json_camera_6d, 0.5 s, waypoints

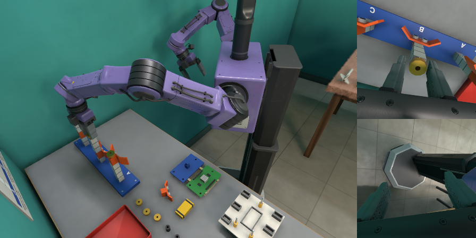R 96 -238 1156, 53 71 47, 78 -17 -60, 94. L -360 57 850, 6 76 64, 82 33 -46, 38. Base. Camera 758, -6 -76 -64
{"right": {"position": [0.096, -0.238, 1.156], "rotation": [0.347, -0.682, 0.643, 0.777, -0.175, -0.605], "gripper": 0.094}, "left": {"position": [-0.360, 0.057, 0.850], "rotation": [0.564, -0.555, 0.612, 0.824, 0.327, -0.462], "gripper": 0.038}, "base": [0.000, 0.000, 0.000]}

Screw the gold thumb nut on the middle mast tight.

{"right": {"position": [0.096, -0.238, 1.156], "rotation": [0.348, -0.682, 0.644, 0.777, -0.175, -0.605], "gripper": 0.094}, "left": {"position": [-0.360, 0.057, 0.850], "rotation": [-0.272, -0.608, 0.746, 0.961, -0.218, 0.173], "gripper": 0.000}, "base": [0.000, 0.000, 0.000]}
